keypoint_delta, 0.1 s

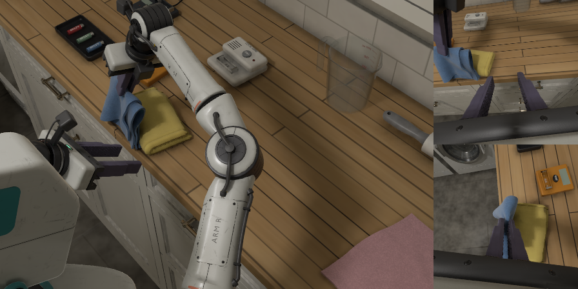R -229 896 957, -35 89 30, 87 20 45, 8. L -209 893 755, 55 65 53, 70 0 -71, 50. Camera 1033, -2 75 66, 100 3 0

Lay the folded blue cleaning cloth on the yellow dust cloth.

R520521510526507514519500510
